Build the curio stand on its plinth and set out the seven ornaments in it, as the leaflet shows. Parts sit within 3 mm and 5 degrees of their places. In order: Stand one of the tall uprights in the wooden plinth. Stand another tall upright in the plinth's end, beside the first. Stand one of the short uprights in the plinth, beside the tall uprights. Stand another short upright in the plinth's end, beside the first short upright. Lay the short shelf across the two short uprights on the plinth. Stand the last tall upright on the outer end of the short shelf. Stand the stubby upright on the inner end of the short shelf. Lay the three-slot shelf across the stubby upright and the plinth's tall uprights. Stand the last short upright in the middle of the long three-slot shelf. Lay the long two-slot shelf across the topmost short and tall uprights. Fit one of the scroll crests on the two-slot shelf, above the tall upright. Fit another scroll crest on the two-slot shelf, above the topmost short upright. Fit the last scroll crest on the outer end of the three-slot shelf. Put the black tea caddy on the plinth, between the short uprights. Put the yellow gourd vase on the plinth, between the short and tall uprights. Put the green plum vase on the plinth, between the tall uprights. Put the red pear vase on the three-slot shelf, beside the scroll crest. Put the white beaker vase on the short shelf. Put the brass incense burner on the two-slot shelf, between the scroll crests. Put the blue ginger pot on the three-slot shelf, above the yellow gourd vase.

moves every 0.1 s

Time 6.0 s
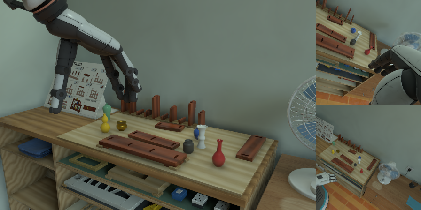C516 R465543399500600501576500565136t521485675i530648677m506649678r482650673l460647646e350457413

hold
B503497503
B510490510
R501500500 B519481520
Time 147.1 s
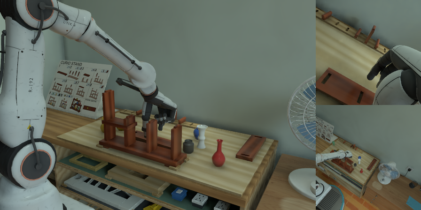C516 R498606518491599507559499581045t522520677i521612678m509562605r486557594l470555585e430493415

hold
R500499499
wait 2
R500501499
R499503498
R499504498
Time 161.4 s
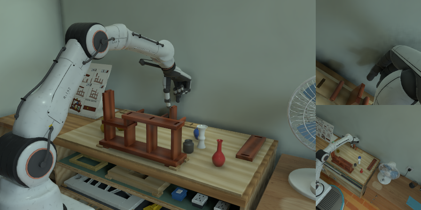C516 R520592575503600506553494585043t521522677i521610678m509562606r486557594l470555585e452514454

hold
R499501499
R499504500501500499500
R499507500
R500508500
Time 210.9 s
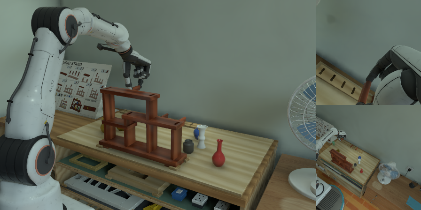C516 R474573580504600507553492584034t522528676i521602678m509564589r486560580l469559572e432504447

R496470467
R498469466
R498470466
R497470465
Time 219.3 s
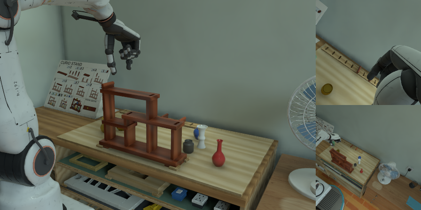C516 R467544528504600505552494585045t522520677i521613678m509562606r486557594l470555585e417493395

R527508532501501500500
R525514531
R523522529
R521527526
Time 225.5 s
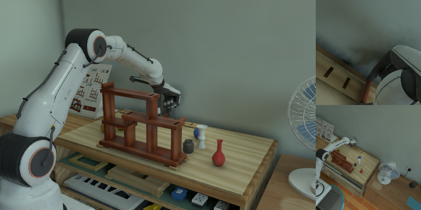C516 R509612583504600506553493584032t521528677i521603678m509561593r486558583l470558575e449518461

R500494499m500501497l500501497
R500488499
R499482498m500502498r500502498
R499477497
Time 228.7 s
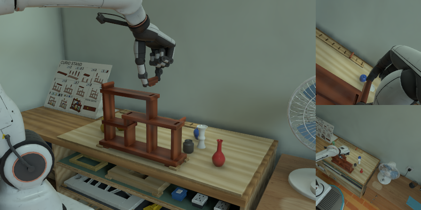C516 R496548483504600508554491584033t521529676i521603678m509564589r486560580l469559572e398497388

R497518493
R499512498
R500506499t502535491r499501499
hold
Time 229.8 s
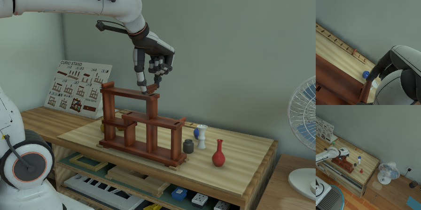C516 R496552483503600506554493584033t521529676i521603678m509564589r485561579l469559572e397497387

hold
hold
R500500500
R500502501500500499500
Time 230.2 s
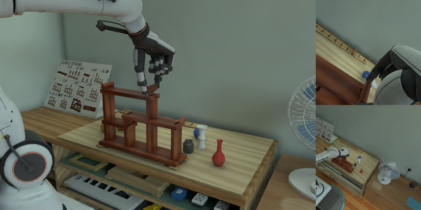C516 R496553483504600506554493584033t521529676i521603678m509564589r485561579l469559572e397497388

R501503502
R501504502500499499500
R501503501
R500503500
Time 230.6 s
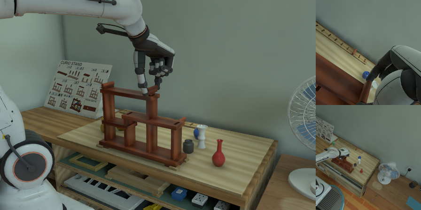C516 R496554484505600506553492585033t521529676i521603678m509564589r485561579l469559572e398497387

R500502500
R500502500
R500502500
R500502499
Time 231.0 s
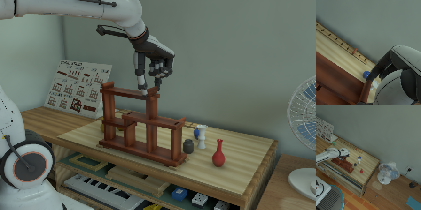C516 R496555484505600506553492585033t521529676i521603678m509564589r485561579l469559572e398497387

R500502499
R501503500
R501503500
R500503499
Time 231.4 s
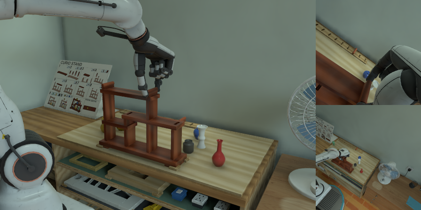C516 R496556483505600506553492585033t521529676i521603678m509564589r485561579l469559572e398497387

R500505499
R500505500
R500505500
hold
R500505500
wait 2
R500503500
R500502500t502529493i504470492
R500501500t501512498i502487498l500501500
Rt500499500i500501500l500500501
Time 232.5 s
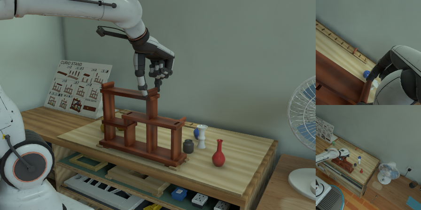C516 R496556484505600506553492585034t521528676i521604678m509564589r485561579l469560572e398497387

Rt500499500i500501500l500499500
Rt500499500i500502500l501499500
Rt500499500i500501500l501500500
Rt500496500i500504500m500500501r500500501
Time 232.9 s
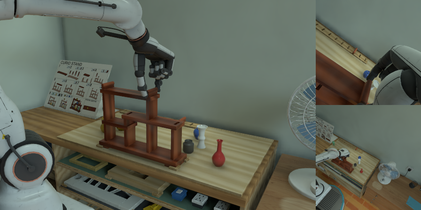C516 R496557484505600506553492585038t520526676i521607678m509564589r485561579l469559572e398497387

Rt500491500i500508500m500499507r500499502l501497504
Rt501493500i501506500m500499508r501497509l501497508
Rt501497500m500500509r500498506l501498505
Rm500500508r501496506l501500503
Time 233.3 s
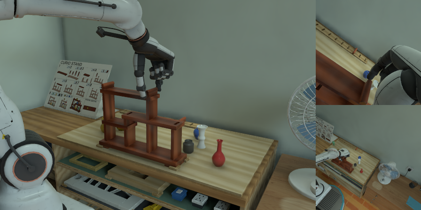C516 R496556484505600506553492585047t521519676i522613678m509563599r486558587l469556579e398497387

Rm500499507r500498505l501500502
hold
Rl500500502
Rm500500501r500501502l500500503
Rr500501502
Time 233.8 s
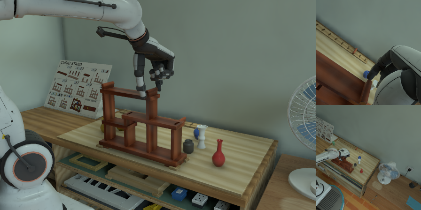C516 R496556484505600506553492585046t521519676i522613678m509562605r486556592l469556582e398497387

R501495500r500501502
R501490500l501499502
R501482499
R501475500
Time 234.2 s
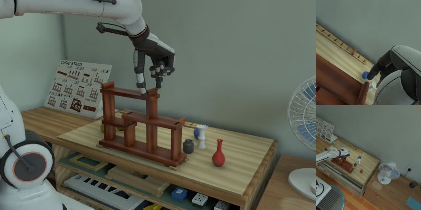C516 R496552484505600506553492585046t521519676i522613678m509562605r486557594l470555585e398497388

R504475507
R508480517t500501500
R512490528
R515497536500500501500
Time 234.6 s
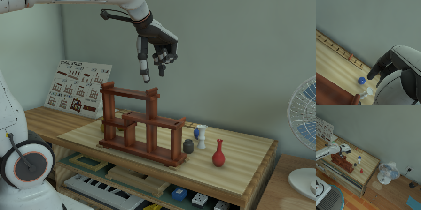C516 R499544490505600506553492585046t521520676i522613678m509562605r486557594l470555585e404495391

R516502539
R516503539i500499500
R515504539501500500500
R516506538501500500500
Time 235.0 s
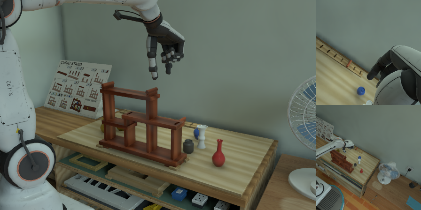C516 R506545507503600505553494585046t521520676i522613678m509562605r486557594l470555585e418492402

R516513535
R515520532
R513526530
R511528529
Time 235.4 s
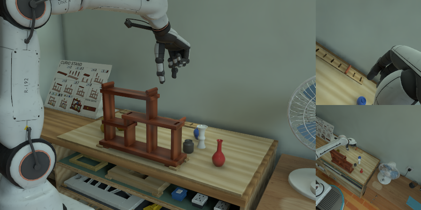C516 R513553522503600504553495585045t521520676i522612678m509562605r486557594l470555585e428493413

R511528529
R512528528
R512528528
R511527529
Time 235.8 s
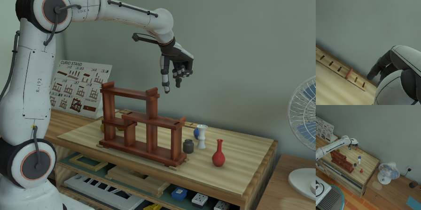C516 R518565535502600505553495585045t521520676i522612678m509562605r486557594l470555585e436496423

R510527528
R510528528
R510529528
R510529528
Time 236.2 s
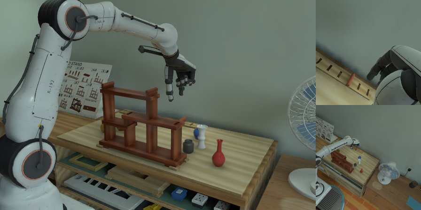C516 R522577548502600505553495585045t521520676i522612678m509562605r486557594l470555585e444501434

R511528529
R512528530
R512528529
R512528527
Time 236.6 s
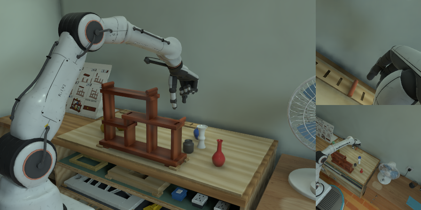C516 R527590561502600505553495585045t521520676i522612678m509562605r486557594l470555585e452509446

R509527521
R505526513
R502519505
R501512501
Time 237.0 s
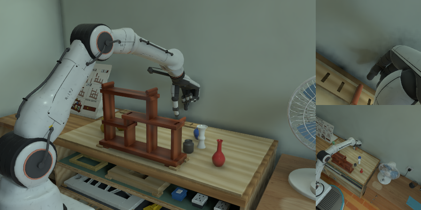C516 R530601568503600505553494585045t521520676i522612678m509562605r486557594l470555585e456515453

R500506499
hold
R500499499
hold
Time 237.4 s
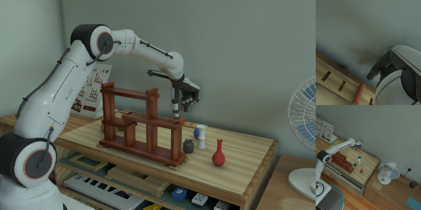C516 R530602568503600506553493585045t521520676i522612678m509562605r486557594l470555585e456515453

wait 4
R499498498
hold
hold
hold
R500502501
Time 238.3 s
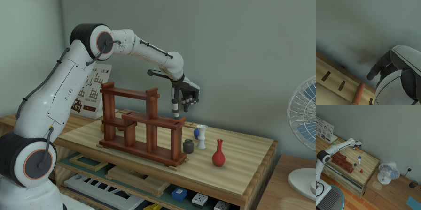C516 R530602568503600506553493585045t521520676i522612678m509562605r486557594l470555585e456515452

R501504502t500501500i500499500
R501507503
R502507503
R501508502
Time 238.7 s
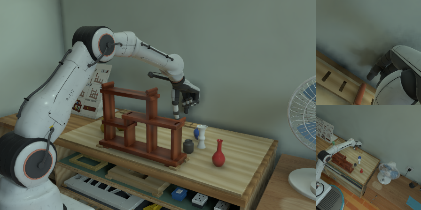C516 R530605569503600506553494585044t521521676i522612678m509562605r486557594l470555585e457517454

R500509501
R499510500
R500509499
R500507499
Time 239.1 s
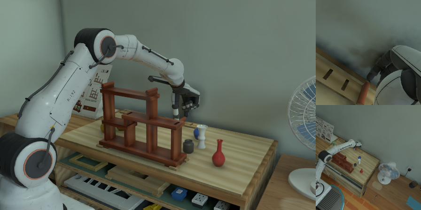C516 R531610570503600506553493585044t521521676i522612678m509562605r486557594l470555585e457518455

R500505499
hold
R500500498500501500500
hold
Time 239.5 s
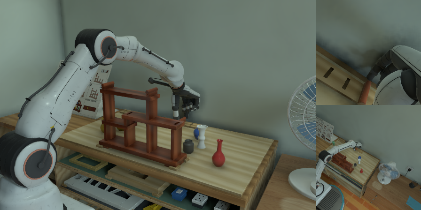C516 R531611569503600506553493584044t521521676i522612678m509562605r486557594l470555585e457518456

R500499499
Rt500503500i500497500
Rt500505500i500495500
Rt500505500i500495500
